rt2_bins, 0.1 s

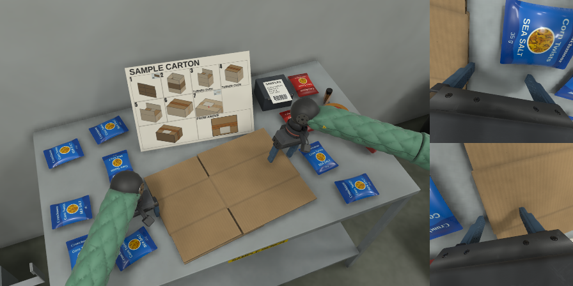R 855 -139 27, -2 26 -97, -8 96 26, 75. L 814 384 12, 0 0 -100, -8 100 0, 110. Base. Camera 244 385 1110, 55 -25 -80, -39 -92 2

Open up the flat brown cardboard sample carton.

0 128 129 127 128 128 128 81 128 128 128 128 128 128 0 128 128 128
